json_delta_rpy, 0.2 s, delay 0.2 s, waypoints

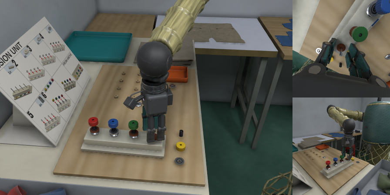R 622 296 881, 0 0 -100, 64 -77 0, 40. Base. Camera 374 843 1426, 36 -73 -58, -90 -44 0

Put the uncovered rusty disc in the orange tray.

{"arm": {"position": {"x": -0.7, "y": 0.0, "z": -11.5}, "rotation": {"roll": 0.2, "pitch": -0.4, "yaw": -0.6}}, "base": {"forward": -0.3, "left": 0.0, "turn_left": 0.0}}
